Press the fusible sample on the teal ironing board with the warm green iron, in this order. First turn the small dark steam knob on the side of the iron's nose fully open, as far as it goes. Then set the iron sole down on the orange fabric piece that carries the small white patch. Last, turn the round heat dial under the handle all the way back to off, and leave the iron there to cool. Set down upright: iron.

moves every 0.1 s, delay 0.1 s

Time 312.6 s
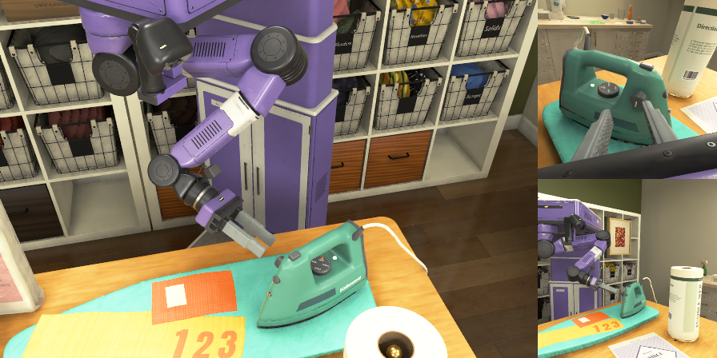C540 R499704438578533447456468416045e505626501

R499500500500511487500e505517505
R500500501500511487500e505516508
R500500501500510487500e505514508
R500498501500510488500e505516515
R500499500500509489500e509518525
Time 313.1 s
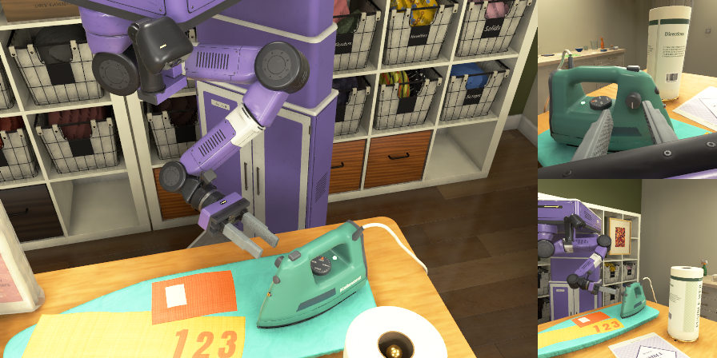C540 R499704438573517433436481426045e507633503

R500499500500508490500e509523533
R499499501500508490500
R499498501500507491500
R499498501500506493500
R499499501500505494500e503518534
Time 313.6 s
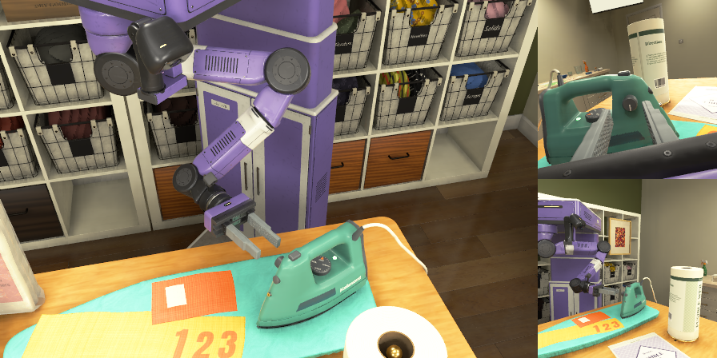C540 R499704438564504423423495436045e511645521

R499499501500505495500e501516531
R499499501500504496500e500509520
R499499502e500506515
R499499502500502499500e499505512
Re499503508
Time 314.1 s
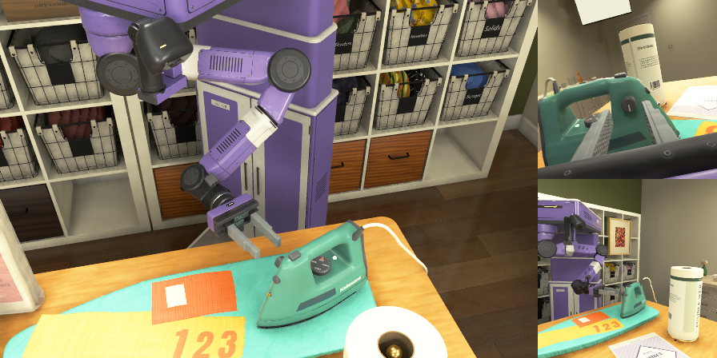C540 R499704438560501420420500440045e511650531

hold
hold
hold
hold
R498498501
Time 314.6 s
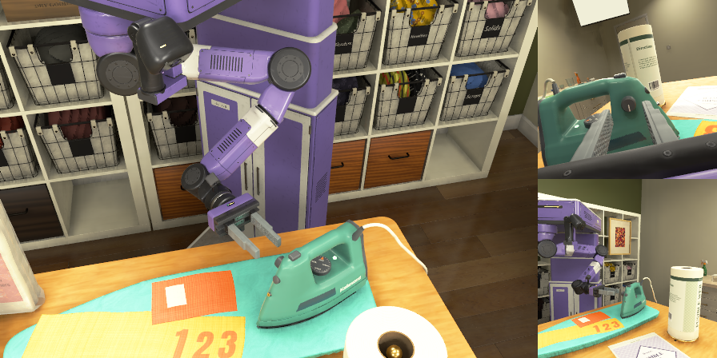C540 R499704438559501419419500441045e511651533

hold
R499498501
hold
hold
R500499500e499504504
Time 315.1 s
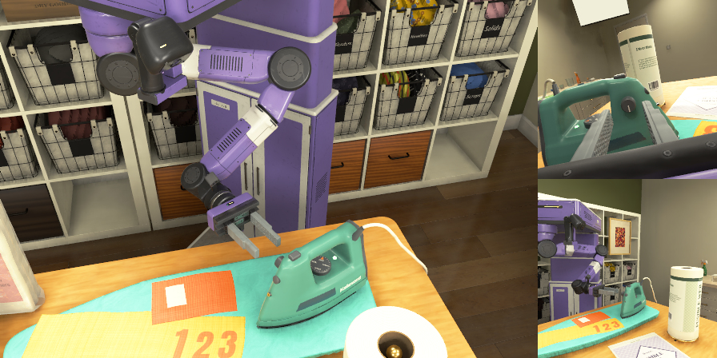C540 R499704438559501419419500441045e511650533

R501499498e499507509
R502499496e499507508
R503499495500500499497e499507506
R504499494e499507507
R504499493e499507507
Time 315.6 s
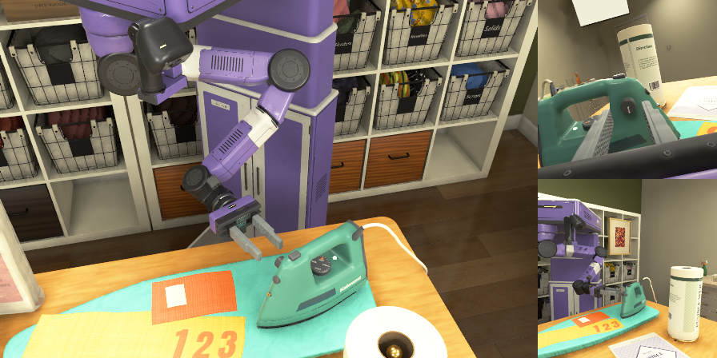C540 R501704436559500419419501441042e511653537

R504499493e499506506
R505499492e499505503
R505500493e499504500
R505500493500500500496
R505500494
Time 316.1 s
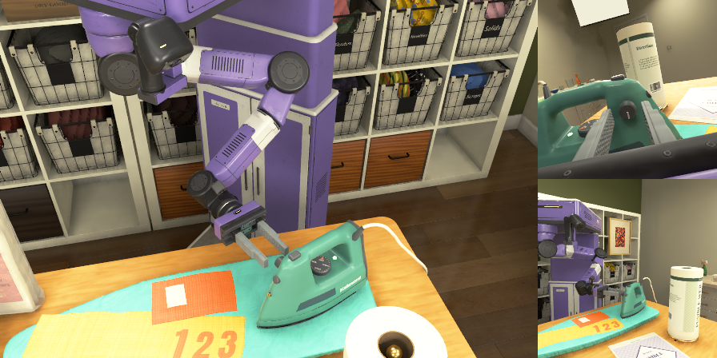C540 R504704431559500419419501441038e510657538

R503500494
R502499496
R501499497
hold
hold
